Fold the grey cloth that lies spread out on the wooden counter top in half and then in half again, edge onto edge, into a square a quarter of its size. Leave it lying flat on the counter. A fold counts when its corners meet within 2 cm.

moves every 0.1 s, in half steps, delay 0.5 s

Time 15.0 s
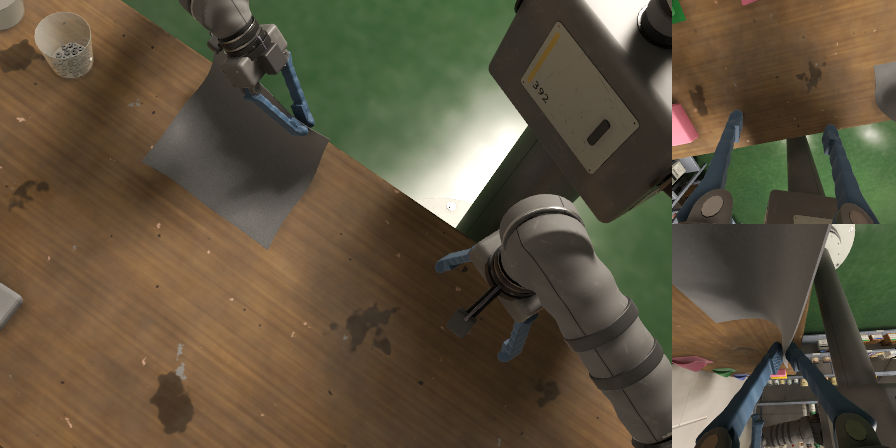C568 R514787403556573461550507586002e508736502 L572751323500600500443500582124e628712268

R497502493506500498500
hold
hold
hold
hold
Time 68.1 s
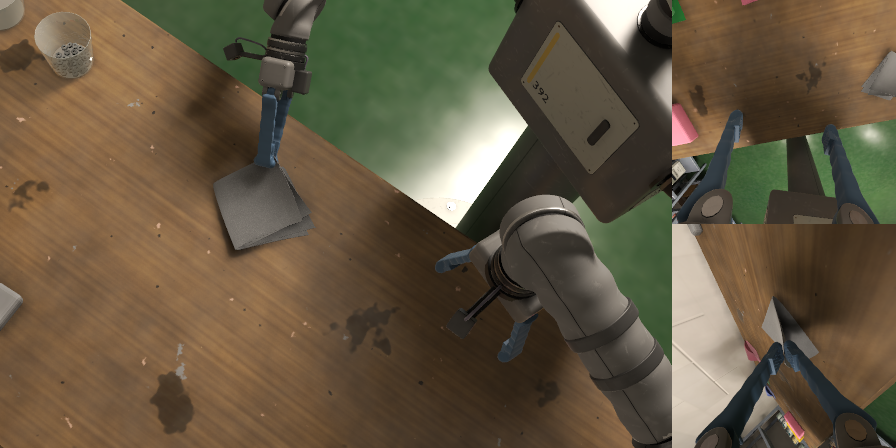C568 R500800392490557418533579551002e533757525 L572751323500600500443500582124e628712268

R444458474526502428500
R434462471531500429500
R425474466531500429500
R418484465531500433500
R425494466524500444500
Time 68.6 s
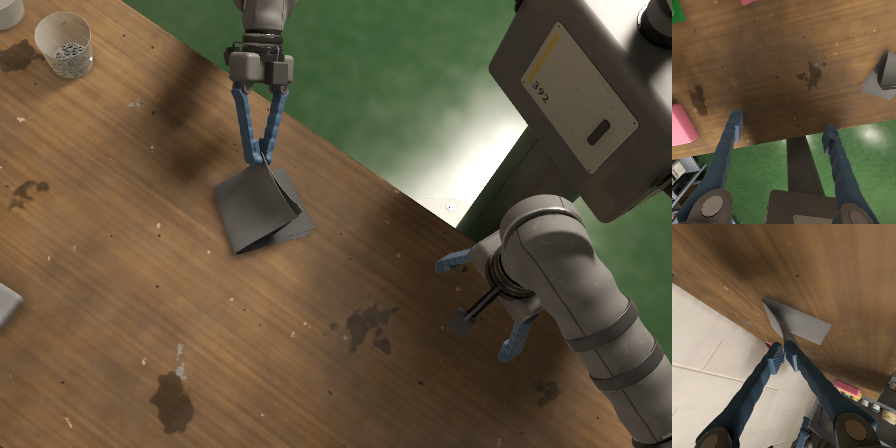C568 R496795390504553415577552536002e531763520 L572751323500600500443500582124e628712268

R436500471519500457500
R458502483513502475500
hold
R493502499
R500500500500500500500
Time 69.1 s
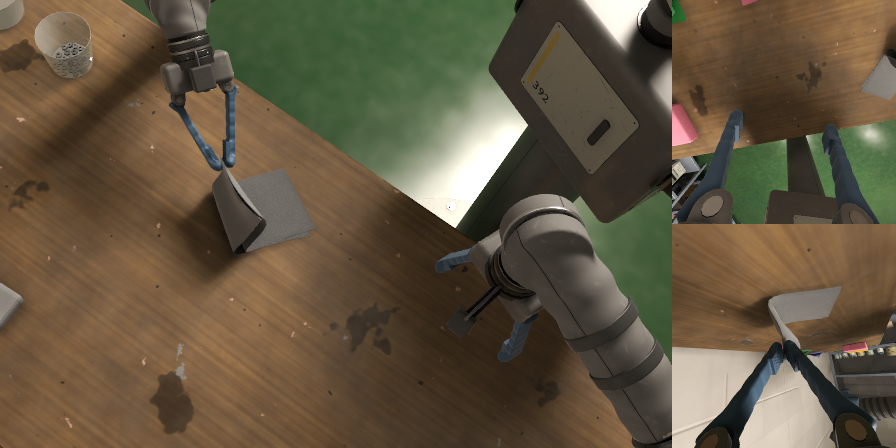C568 R482788384533560427591499541002e512765495 L572751323500600500443500582124e628712268

hold
hold
R500500500
hold
hold
